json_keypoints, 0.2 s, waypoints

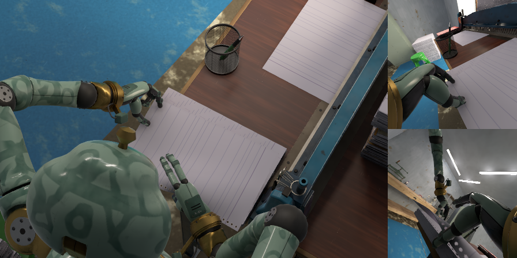R 328 95 60, 37 74 -55, 35 44 83, 81, tips 13 -11 103, 18 89 104, 3 90 105. L 447 222 33, 1 -46 -89, -100 -1 0, 25, tips 14 -13 104, 13 -64 106, 5 -37 61. Camera -34 -206 1309, 35 23 -91, 54 -84 -1
{"right": {"points": [282.8, 6.2, 126.1, 309.9, 73.3, 17.9, 345.2, 117.6, 101.1], "thumb": [13.1, -10.9, 103.1], "index": [17.8, 89.0, 104.3], "middle": [3.4, 89.7, 105.3]}, "left": {"points": [446.0, 277.3, 139.8, 424.7, 222.2, 33.0, 469.6, 222.7, 33.2], "thumb": [13.5, -12.7, 104.5], "index": [12.9, -63.8, 105.5], "middle": [5.3, -36.5, 61.2]}}

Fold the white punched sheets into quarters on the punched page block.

{"right": {"points": [294.9, 12.8, 155.9, 322.1, 74.2, 44.5, 361.8, 120.0, 124.7], "thumb": [12.6, -10.3, 103.3], "middle": [3.4, 89.6, 105.3]}, "left": {"points": [445.8, 277.2, 137.5, 424.8, 222.2, 30.7, 468.7, 222.7, 30.8], "thumb": [12.5, -13.2, 104.5], "index": [12.0, -63.8, 105.5], "middle": [5.4, -36.6, 60.4]}}
